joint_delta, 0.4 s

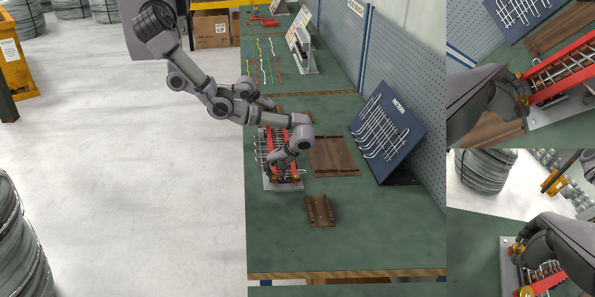R joints 29 -2 47 19 -106 -145, 426 -214 63, 0 1 -100, -84 54 0, 26, tips 15 26 124, 22 68 126, 5 67 125, -11 40 66, -27 38 60. L joints -10 -5 92 -10 -45 10, 419 250 64, 0 -1 -100, -99 -12 0, 27, tips 15 -25 124, 22 -69 125, 5 -67 125, -11 -40 66, -27 -38 59. Torso joints 709. Base. Camera 341 -1437 955, -8 85 -52, 100 5 -7

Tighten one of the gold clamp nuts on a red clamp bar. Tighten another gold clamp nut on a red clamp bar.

R432542627639546738483t500509498i500494499m500496499r500500498l500500498 L513573525765445165497t500498500i500505500m500501500r500500499l500500500
